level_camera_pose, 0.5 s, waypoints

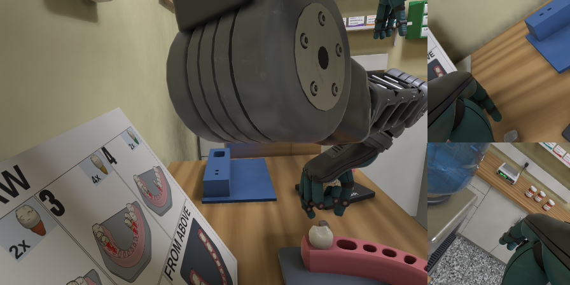R 450 -21 771, 0 100 0, 7 0 100, 96, tips 15 -12 123, 21 106 124, 4 106 125, -13 107 122. L 178 279 450, 0 100 1, 100 0 5, 20, tips 15 -22 124, 15 -71 125, 6 -43 74, -10 -40 66. Base. Camera 323, -2 29 96, 100 8 0
R613495443500600500507500600096t500500500i500500500m500500500r500500500 L544570363500600501600500505020t500500500i500500500m500500500r500500500 B500500500

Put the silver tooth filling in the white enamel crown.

L544575363500600501600500503020m500500501r500500501
